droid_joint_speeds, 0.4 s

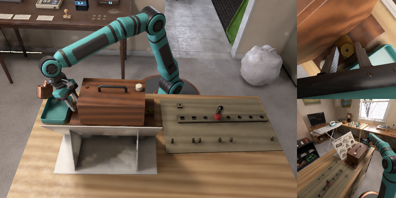R joints 60 17 84 23 92 59, 494 -579 48, 23 39 -89, 85 -52 0, 37. Camera 1328 -368 954, -68 11 -72, 11 99 5

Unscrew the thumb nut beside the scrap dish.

[-0.02, 0.09, -0.12, -0.07, 0.17, -0.33, 0.81]
